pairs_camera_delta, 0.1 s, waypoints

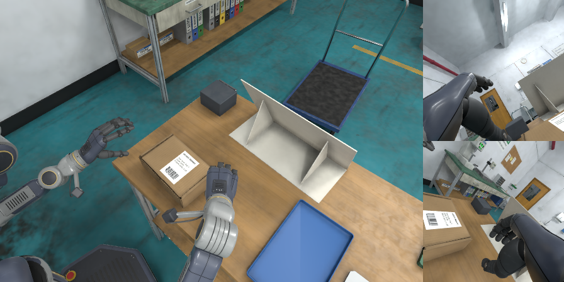R 12 122 749, 4 25 97, 8 -97 25, 43, tips 15 18 124, 21 76 126, 4 76 125, -12 76 122, -28 79 109. L -266 -1 859, 78 -17 60, -31 73 61, 96, tips 15 12 123, 21 -106 124, 4 -106 126, -12 -107 121, -28 -104 102. Base. Camera 1708, 0 -61 -79

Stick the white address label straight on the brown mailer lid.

R: position x=+6 y=+11 z=-12 rotation rx=+1.1 ry=+0.7 rz=+1.2 grip=+22 thumb thumb_x=+0 thumb_y=-15 thumb_z=+0 index index_x=+0 index_y=+15 index_z=+0 middle middle_x=+0 middle_y=+15 middle_z=+0 ring ring_x=+0 ring_y=+13 ring_z=+0 little little_x=+0 little_y=+13 little_z=-1 | L: position x=+0 y=+0 z=+0 rotation rx=+0.5 ry=+0.1 rz=-0.1 thumb thumb_x=+0 thumb_y=+0 thumb_z=+0 index index_x=+0 index_y=+0 index_z=+0 middle middle_x=+0 middle_y=+0 middle_z=+0 ring ring_x=+0 ring_y=+0 ring_z=+0 little little_x=+0 little_y=+0 little_z=+0 | base forward=+0 left=-1 turn_left=+0.0
